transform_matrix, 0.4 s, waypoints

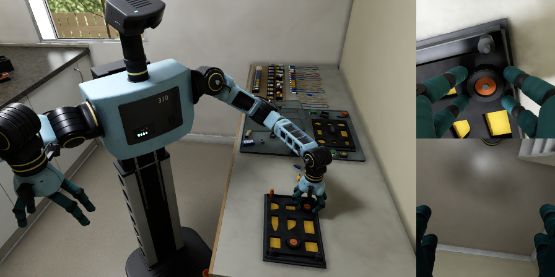R 328 -334 401, 0 0 -100, 57 82 0, 112, tips 19 -66 131, 19 66 131, -19 66 131, -19 -66 131. L 440 399 39, 0 -1 -100, 85 52 0, 37, tips 19 26 131, 19 -27 131, -19 -27 131, -19 27 131. Base. Camera 874 -287 881, -69 44 -58, 57 82 -5
right matrix: -0.820 0.572 -0.003 0.328 0.572 0.820 0.000 -0.334 0.002 -0.002 -1.000 0.401; gripper: 0.112; thumb: 0.019 -0.066 0.131; index: 0.019 0.066 0.131; middle: -0.019 0.066 0.131; ring: -0.019 -0.066 0.131
left matrix: -0.522 0.853 -0.001 0.440 0.853 0.522 -0.005 0.399 -0.004 -0.004 -1.000 0.039; gripper: 0.037; thumb: 0.019 0.026 0.131; index: 0.019 -0.027 0.131; middle: -0.019 -0.027 0.131; ring: -0.019 0.027 0.131
base: 0.000 0.000 0.000

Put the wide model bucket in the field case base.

right matrix: -0.820 0.572 -0.002 0.328 0.572 0.820 0.000 -0.334 0.002 -0.001 -1.000 0.401
left matrix: -0.485 0.875 -0.001 0.431 0.875 0.485 -0.005 0.408 -0.004 -0.003 -1.000 0.088; gripper: 0.038; thumb: 0.018 0.027 0.131; index: 0.019 -0.026 0.131
